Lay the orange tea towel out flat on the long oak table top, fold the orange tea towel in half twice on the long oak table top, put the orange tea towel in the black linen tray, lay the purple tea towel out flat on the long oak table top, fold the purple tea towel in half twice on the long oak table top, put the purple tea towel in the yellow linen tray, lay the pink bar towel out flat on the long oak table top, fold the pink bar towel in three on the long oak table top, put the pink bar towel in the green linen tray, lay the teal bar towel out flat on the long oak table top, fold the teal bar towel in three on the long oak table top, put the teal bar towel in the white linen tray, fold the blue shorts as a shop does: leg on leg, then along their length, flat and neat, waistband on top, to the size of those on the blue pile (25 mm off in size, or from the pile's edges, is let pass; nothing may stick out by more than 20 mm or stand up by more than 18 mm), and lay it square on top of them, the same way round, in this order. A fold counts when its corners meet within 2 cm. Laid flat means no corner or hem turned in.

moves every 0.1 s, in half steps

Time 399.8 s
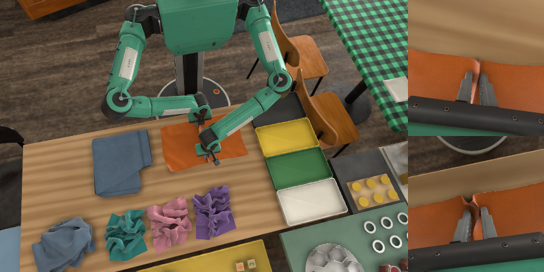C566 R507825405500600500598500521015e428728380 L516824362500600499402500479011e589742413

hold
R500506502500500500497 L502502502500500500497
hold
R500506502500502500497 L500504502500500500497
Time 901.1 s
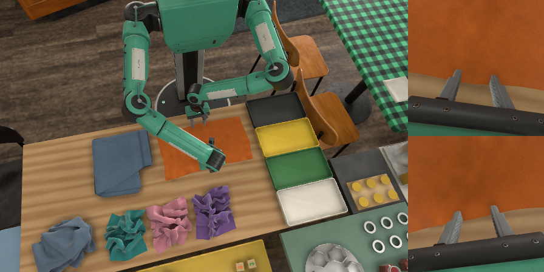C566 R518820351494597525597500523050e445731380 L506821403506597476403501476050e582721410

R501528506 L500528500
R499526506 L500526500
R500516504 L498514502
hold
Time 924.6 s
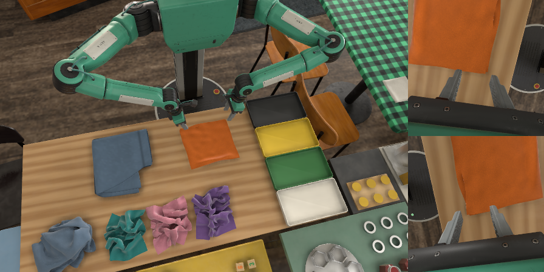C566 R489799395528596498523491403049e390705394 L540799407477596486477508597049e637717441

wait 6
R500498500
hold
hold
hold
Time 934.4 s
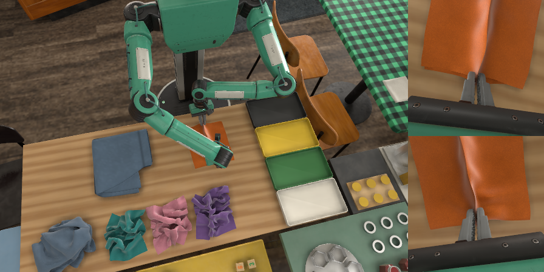C566 R524819359491594532596500527005e452731380 L511819404509594468404500473006e598756422

R500470504 L500472502
R500472500 L502472502e501480492
R500474500 L502474502
R500484502 L500484502
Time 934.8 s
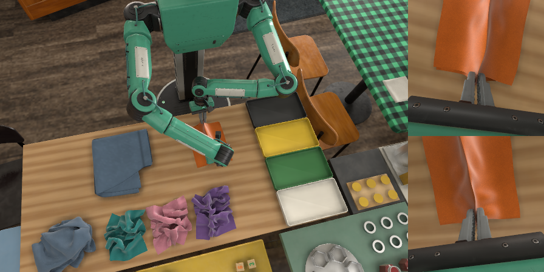C566 R524813359491594533596500527005e451728380 L511813404509594468404500473006e598753420

hold
hold
hold
R500498502
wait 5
L498500500
hold
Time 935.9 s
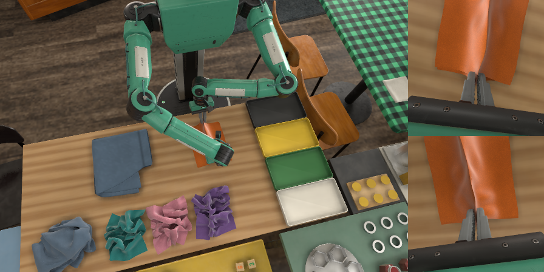C566 R524813359491594533596500527005e451728380 L511813404509594468404500473006e598753420

L500498502
hold
hold
R500472502 L500474502
R500446502 L498448502
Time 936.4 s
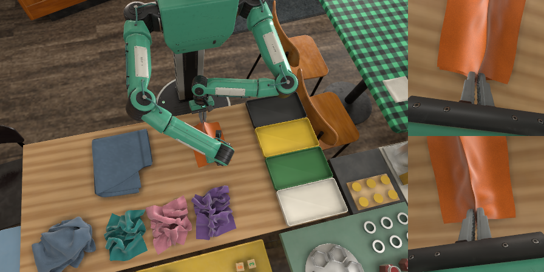C566 R524809359491594532596500527005e450727379 L511810404509594468404500473006e598752420

R498434502 L498436504
R498436504e496464500 L500438504e502484496
R500436502 L502436502e503466492
R497442506500502502500 L506440505500502500500
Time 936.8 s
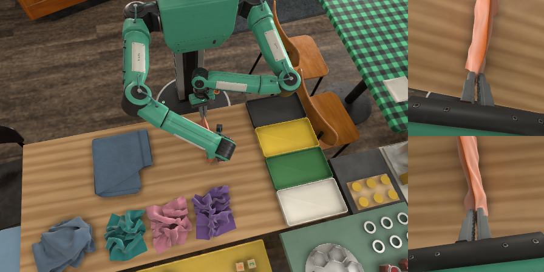C566 R524796359491594532596500527005e448718379 L511796404509594467404500473006e598746418

R488464517500514502500 L511460509500512502500
R479484526502526504500 L519484516500524504500
R475494530502530504500 L524494520500530504500
R475494530501532506500 L524494524501532506500
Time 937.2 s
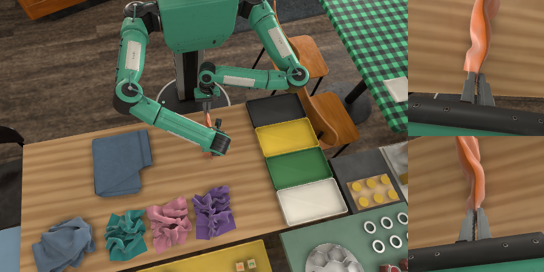C566 R520792364494594534600503509005e441714379 L515793408501594467400497490006e606741420

R475494530501532506500 L524496524501532506500
R473496531501532506500 L524496524501532506500
R475496534502532504500 L524496524501532506500
R475496532502530504500e463488504 L524496522499532506500
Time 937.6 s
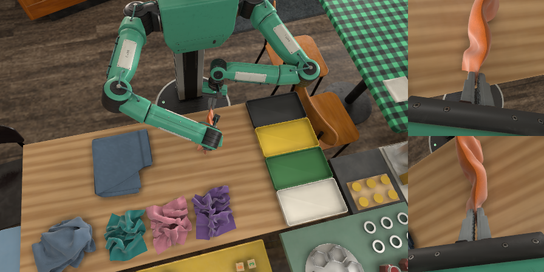C566 R514792370499593536599507485005e432712380 L521792412488594469401493514005e618740427

R475496532502530504500 L524496522499532506500
R475496532501532506500 L524494524502530504500
R475496532501532506500 L524494526502530504500e550484539
R475494530501532506500 L524496524501532506500e550484543
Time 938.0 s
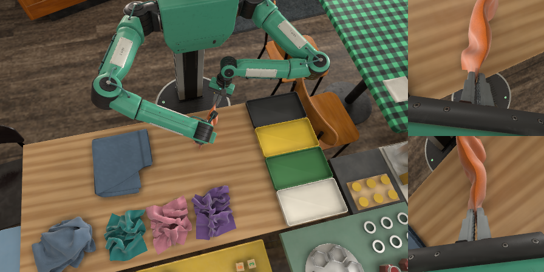C566 R509791377503593536592511463005e423709381 L526791417478594473408489537005e629738435

R475494530502532504500 L524496524501532506500e550488547
R475494530502530504500 L522494524501532506500e546490547
R478496538503530506500 L518496520503530506500e538488540
R483500549505530507500 L513502515505530507500
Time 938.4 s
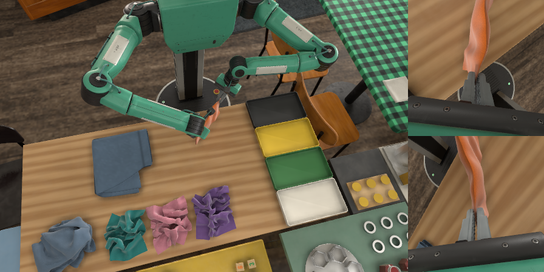C566 R504791384508593536581515443005e415706383 L530791422469593481419484556005e638735444

R483502553508530505500e475494508 L511502513508530505500
R483502553510530505500 L509502513508530505500
R483504555510530505500 L509504515508530505500
R483504555508530505500 L509504515507530507500
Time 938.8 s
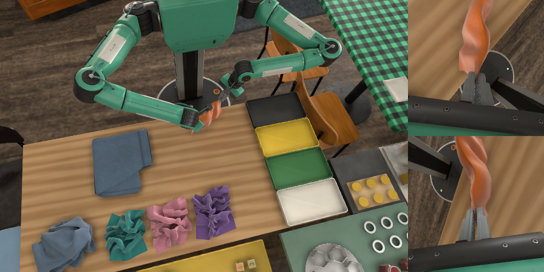C566 R501792395513591540565522428005e409705385 L532792424462592494434478572005e642734449

R483502553508530505500 L511502513507530507500
R483500551507528507500 L513502513509530507500
R485502551507528507500e481492508 L513502515510530505500
R485502549508530505500e479492510 L511502515508530505500
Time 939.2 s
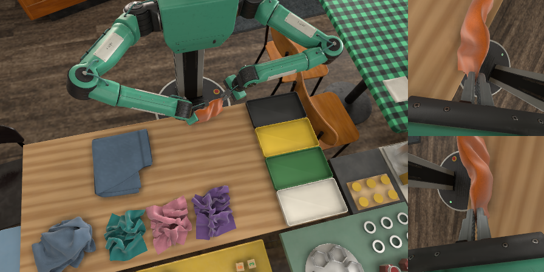C566 R497793406518589541547529417005e404704387 L535792427458590509453470583005e645734453

R483500551510530505500e475494512 L509502515508530505500
R481500552510530505500 L509502515508530505500
R481502552508530505500 L511502515508530505500
R483504551508528505500 L510504517507528507500
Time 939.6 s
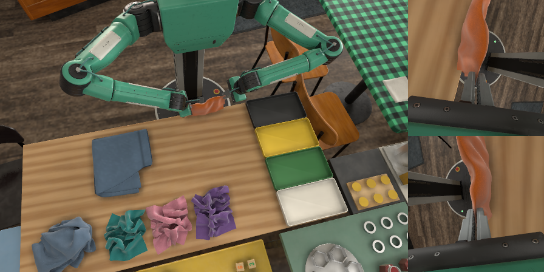C566 R494793417524588542526536410005e398702390 L537793429458588523473464589005e645735453

R485520547512518505500 L504520524512518505500
R490534543516506506500 L495536534516506504500
R490544539518500506500 L492546539516500504500
R492546539516500504500 L492546541516500504500e497528506
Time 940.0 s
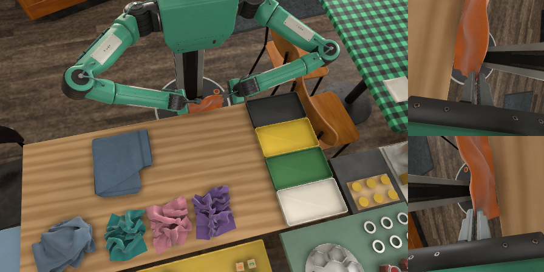C566 R491801425523583550520547414005e398708389 L537801436457583535479453586005e644740454

R492548541516500504500e505560492 L490546541516500506500e496528504
R490544539516500504500e498564496 L490542539516500504500
R491528525e498544500 L494526523
L499508510504500500500
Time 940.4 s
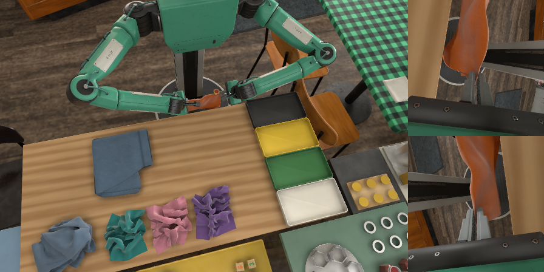C566 R490809432522579557519554418004e398718388 L535808443455579542480445581005e643745455

hold
hold
hold
hold
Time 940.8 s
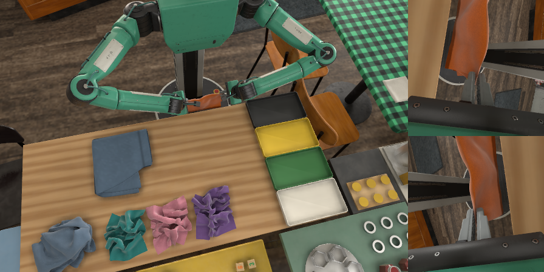C566 R490809432522579557519554418004e398719388 L535808443455579542480445581005e644746455

hold
hold
hold
hold
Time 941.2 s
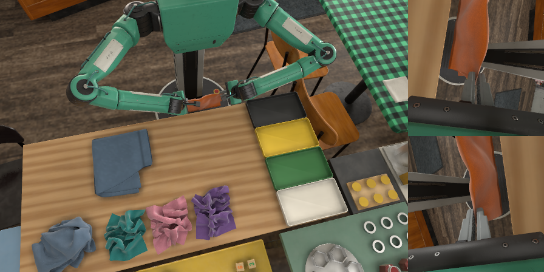C566 R490809432522579557519554418004e398719388 L535808443455579542480445581005e644746455

hold
hold
hold
hold
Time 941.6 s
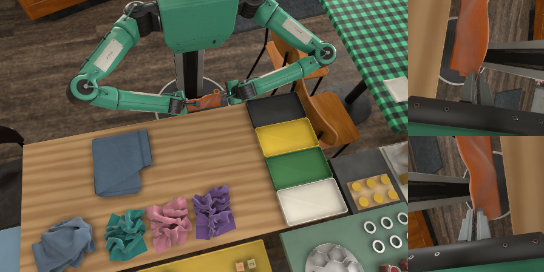C566 R490809432522579557519554418004e398719388 L535808443455579542480445581005e644746455

hold
hold
hold
hold
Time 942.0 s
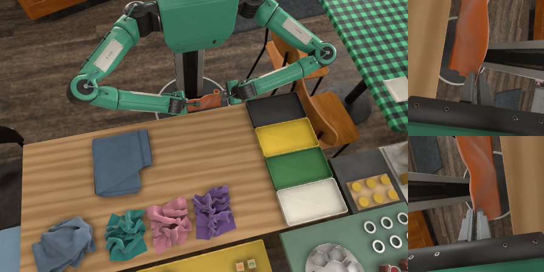C566 R490809432522579557519554418004e398719388 L535808443455579542480445581005e644746455

hold
hold
hold
hold
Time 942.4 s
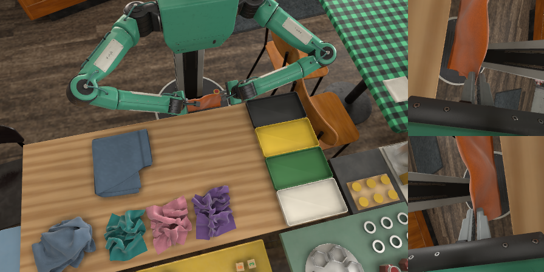C566 R490809432522579557519554418004e398719388 L535808443455579542480445581005e644746455

R503502490502500500500 L501500488
R506504477 L505504474
R509506469502500500500 L507506469502500502500
R507504467502500500500 L509506469
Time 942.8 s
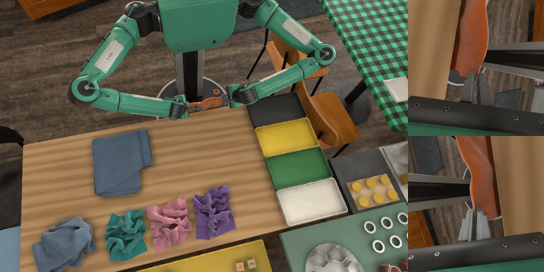C566 R491810426522578558520555419004e399720388 L536809437454578543481444581005e643746454

R507504469 L509506471502500500500
R507506469502500502500 L507508471502500500500
R509506469 L507508471502500500500
R509506469502500500500 L507506469502500500500
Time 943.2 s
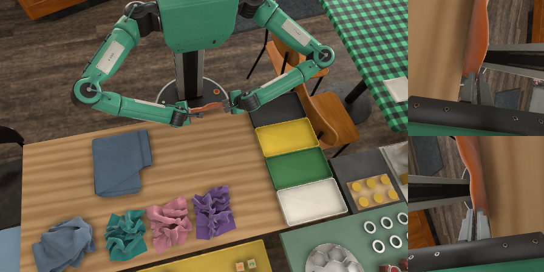C566 R493811419521578560519557420004e400722387 L538811430454577544481443580005e641747452

R510506465502500500500 L510506465502500500500
R510506459504500500500e515508493 L510508459504500500500
R510506457e521508492 L510508457
R510508457502500500500 L510508457504500500500
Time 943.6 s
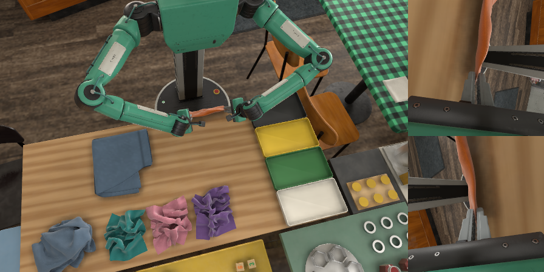C566 R495813410521576562519559421004e403724386 L540813421454576546481441578005e639748449

R510508457502500502500 L510506457
R510506457504500502500 L510504457502500502500
R510506457 L510506457502500500500
R510506459502500500500 L508508459504500500500
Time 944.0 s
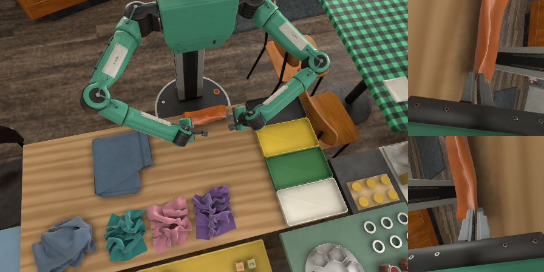C566 R498815400520575563519561423004e407727385 L543815411454574548481439577005e636749446

R508508461502500500500 L508508461
R508508463504502500500 L510508463502500500500
R510508465 L510508465502500500500
R511510465502500500500 L510508465502500500500
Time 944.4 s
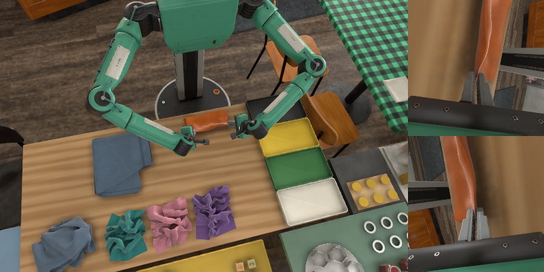C566 R499817391520573565518563424004e411730384 L545817403453573550482437575005e632750442

R510508465502500500500e533510491 L510508465504500500500
R507508467502500502500 L510508465
R507506469 L505508468e476502480
R507508473500500500500 L505508472e480500482
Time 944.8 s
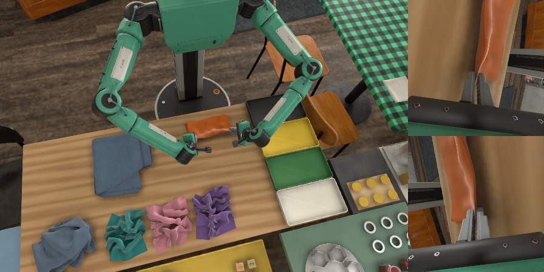C566 R501819384519572566518564425004e417731382 L546819395453572551482436574005e627751438

R507508475 L505508474e480502482
R504508476 L504508476
R504502484 L503504486
R502500496
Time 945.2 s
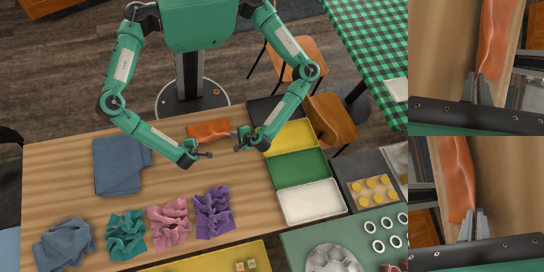C566 R502820379519572566518564425004e420733382 L547821391453572551482436574005e624752436

hold
hold
hold
hold
R498498496506500501500 L502498496506500503500
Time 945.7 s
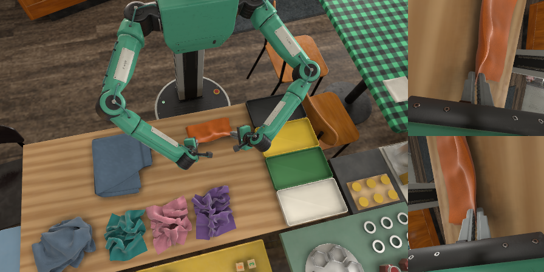C566 R502820380519572566518564425004e420733382 L547821391453572551482436574005e624752436

R499498490510500503500 L505498490510500503500
R499498486512500503500 L505498488512500503500
R501498488510500503500 L505496490510500503500
R501498494506500503500 L504496496
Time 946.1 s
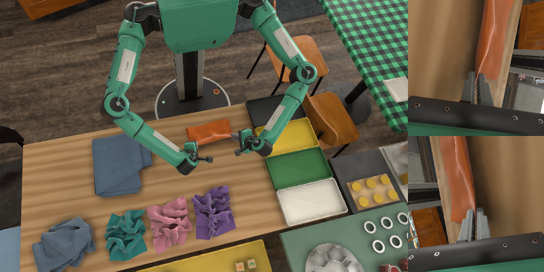C566 R502820377518567572517570430004e424736381 L548820389451567556483430569005e621753434

R498498500 L502496500502500500500
hold
L500498502
hold
hold
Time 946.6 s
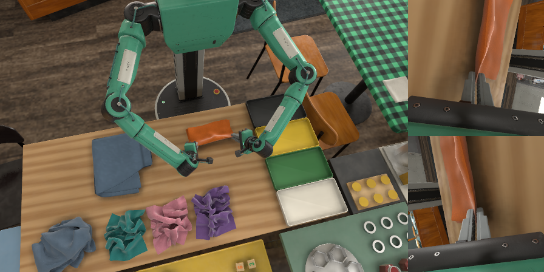C566 R502820376518567572516570431004e424736381 L549820388451566557483429569005e621753433

hold
R500498502500500500515 L500498504500500500514
hold
L500498502
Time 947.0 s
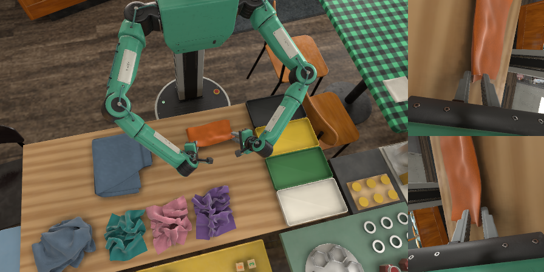C566 R502820376518567572516570431019e425737381 L549820388451566557483429569019e621753434

hold
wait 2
R500498496 L503498494
R503496488 L503498488
R504496484 L504498484
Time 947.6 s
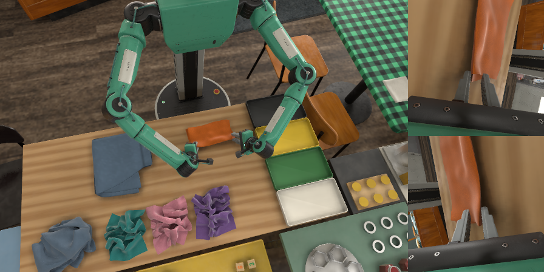C566 R503820375518567572516570431019e425737381 L549820387451566557483429569019e620753433

R504496484 L504498482
R503496486 L504496484
R503496486 L506494484
R505490486496500498500 L506490484496500498500
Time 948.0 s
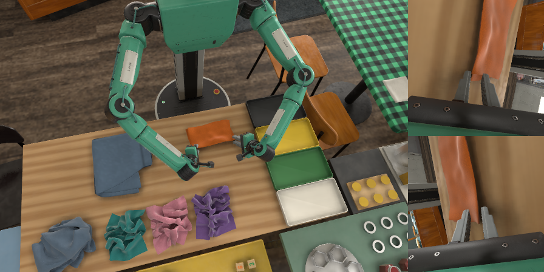C566 R503820371518567572516570431019e428737381 L550820383451566557483429568019e617753431

R506486484494500497500 L504486484494500497500
R506484482492500499500 L502484484492500499500
R506484484492500499500 L504486484492500499500
R506482484492500497500 L506486482492500497500
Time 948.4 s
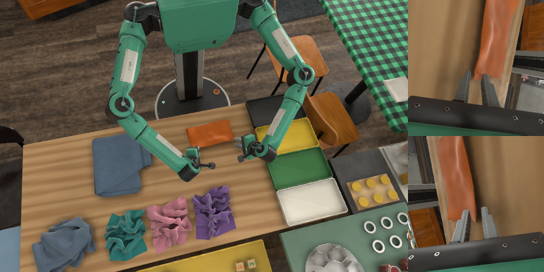C566 R505817367519570569517567428019e428735381 L551817379452569553483433572019e617751430

R501482486490500497500 L505484486490500497500
R498474498482500496500 L500474498482500496500
R497464512474500495500 L497464514475500493500
R494456522471500493500e449442505 L494456522471500493500
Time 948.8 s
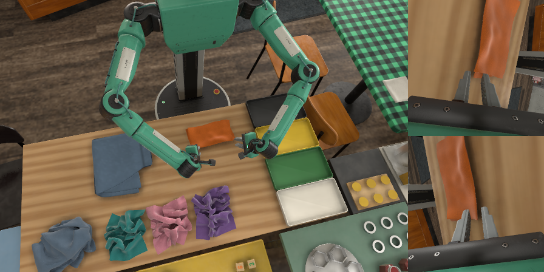C566 R505812366521577560519557420019e423729381 L551812378454577544481443580019e622746432

R494456523469500493500 L494454523469500493500e546460527
R494456522469500493500 L494456522469500493500
R494460523471500491500 L494458523471500493500
R488478537473500493500 L490476539473500493500
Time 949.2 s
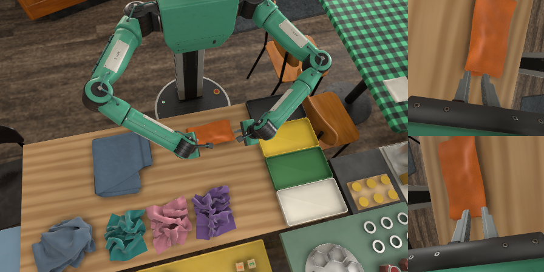C566 R504803371525588540522536409019e412716383 L550803383459588525478464591019e632738439

R485492549473500493500 L489492551473500493500
R486498559473500493500 L488500559473500493500
R488496561473500493500 L488500559473500493500
R488496559471500493500 L486498559473500493500
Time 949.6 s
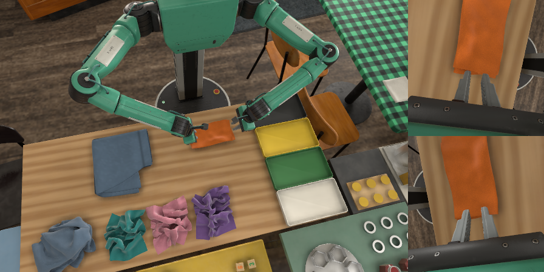C566 R501802382530593521523515404019e403708387 L547802394464593506477485596019e640735447

R484498559473500493500e475480514 L484498559473500493500
R484500559473500493500e469502513 L484498559473500493500
R487500555475500493500e469522511 L487498555475500493500
R492500535484500494500e479522508 L490498535484500496500
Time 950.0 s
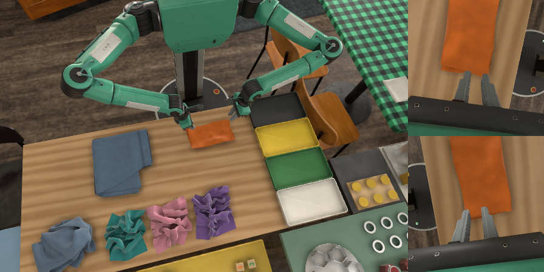C566 R498802395535594502523494403019e396707390 L544802406468594487476506597019e645734453

Re494510503 L497498514
hold
L500498500500502500500
L500498502
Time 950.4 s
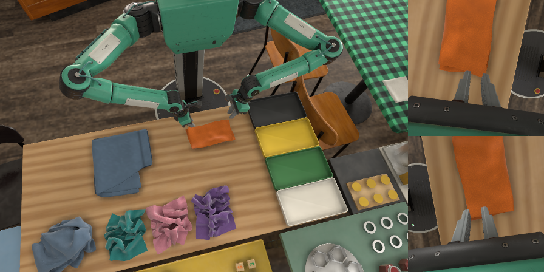C566 R498802396536593500523491403019e395708391 L544802407469594485477508597019e645735453

hold
R498500504498500500540 L500502504498500500540
R497512512492500499500 L497512510494500497540e500502500
R494522520486500499500 L496522520488500497528
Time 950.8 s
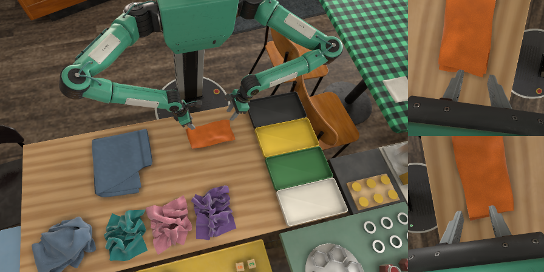C566 R497803397536593498523489403056e395709391 L544803408469594483477510597053e645735453

R493528525484500496500 L494526523484500496500
R494526523486500497500 L495526526484500496500
R496516516490500497500 L496514516
L499504506496498500500
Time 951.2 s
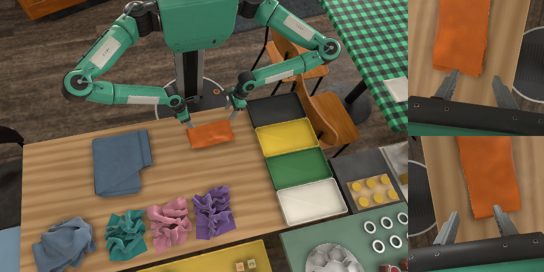C566 R496808401538592489523479405059e394716391 L543808413471592474478520595059e645739455

hold
L500498502500500500500
hold
hold
hold
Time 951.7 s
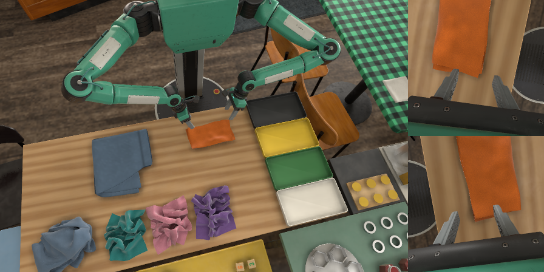C566 R496808401538592488523479405059e394716391 L543808413471592473477520595059e645740455

R506500478508500505493 L496502478508500499493
R512500457513500509500 L495504453516498498500
R515500445515500512494e529484487 L494504441520498498496
R511502447517500512500e525502488 L496504443520498496500e468484453
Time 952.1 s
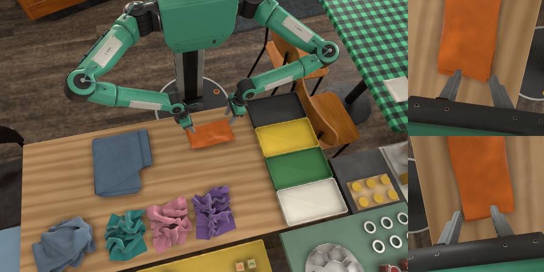C566 R498809393533594495523487404050e399713389 L542809404473595482476511597050e641738449

R511500449517500512500e529502487 L495502445519498496500e465484452
R511500451515500512500 L495502447516498498500
R510516457511498509500 L503518454514500499500
R510528459510498505500 L510526459510500501500
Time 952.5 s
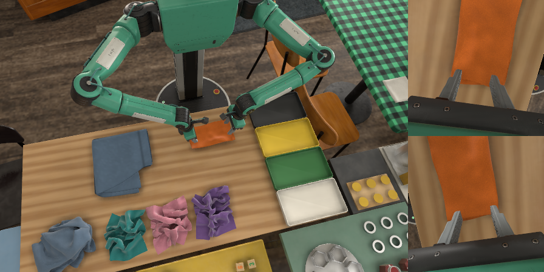C566 R501810382525597507524500403050e405714386 L542811393475597495476499597050e634737440

R510534463508498503500 L510532465508498501500
R509528467506500501500 L509530467506498503500
R506516480 L504518480504498502500
R501504494500500500500
